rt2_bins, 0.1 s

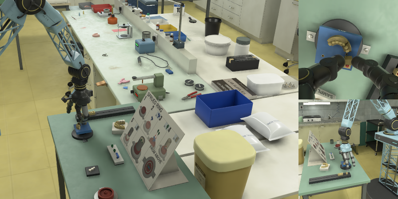R 605 -36 932, -1 1 -100, 9 100 1, 10, tips 0 -18 176, 30 106 170, 0 15 178, -30 106 170. Camera -192 -1585 1974, 55 69 -47, 79 -61 3

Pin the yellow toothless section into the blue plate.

0 128 128 127 128 128 128 255 128 128 128 128 128 128 128 128 128 128 128 128
